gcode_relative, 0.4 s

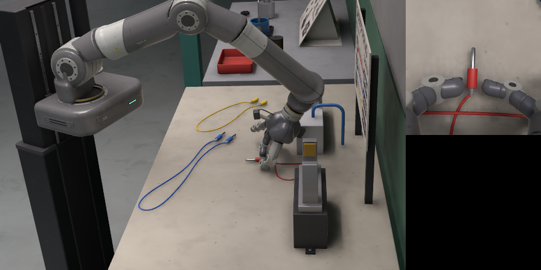R 515 248 9, -49 -15 -86, -50 85 14, 21, tips 0 -23 158, 30 125 157, 0 21 160, -30 122 159. Base. Camera 1384 -1234 962, -53 72 -45, 83 55 -8

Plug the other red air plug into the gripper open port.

G91 G1 X0.0 Y0.0 Z0.0 A0.0 B0.0 C0.0 S6.5
M100 (thumb) 0.0 4.7 -0.2
M100 (middle) 0.0 -6.5 0.0
M100 (ring) 0.0 -0.9 0.9
